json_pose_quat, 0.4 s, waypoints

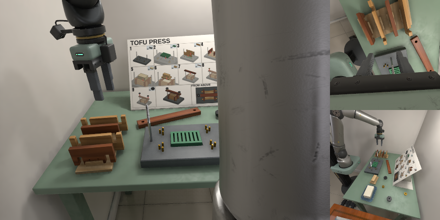R 422 244 967, 0 -1 -100, 98 -21 1, 50. Base. Camera -23 82 1156, 87 2 -50, -1 -100 -6
{"arm": {"position": [0.422, 0.244, 0.967], "rotation": [0.004, 0.778, 0.628, -0.001], "gripper": 0.050}, "base": [0.000, 0.000, 0.000]}

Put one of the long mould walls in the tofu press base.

{"arm": {"position": [0.422, 0.284, 0.947], "rotation": [0.003, 0.701, 0.713, 0.000], "gripper": 0.043}}
